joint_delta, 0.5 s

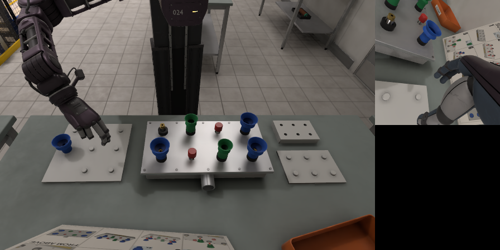R joints 56 72 -67 90 103 -45 -41, 504 -326 126, 8 0 -100, 70 72 6, 63, tips 13 2 104, 20 77 105, 5 77 105, -9 33 56, -18 33 50. Torso joints 742. Base. Camera 914 -160 583, -65 15 -74, 19 98 3

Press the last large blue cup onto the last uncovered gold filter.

R407547528324724463181501t500499500i500500500r500500500l500500499 B500500500
